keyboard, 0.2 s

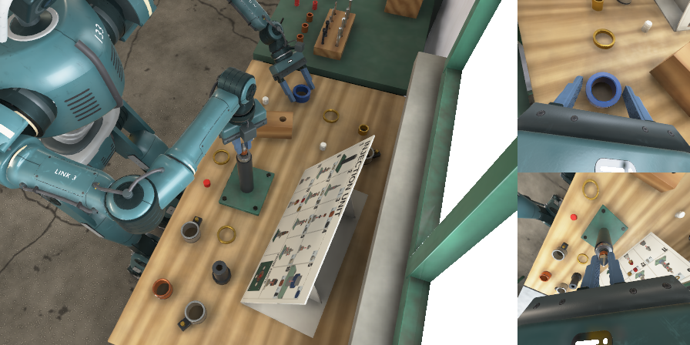R -57 812 560, 0 100 0, 85 0 52, 16. L 117 1011 907, 47 67 -58, -78 1 -62, 73. Base. Camera 1032, -2 86 51, 100 2 0

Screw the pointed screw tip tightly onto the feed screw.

R> e18 x16
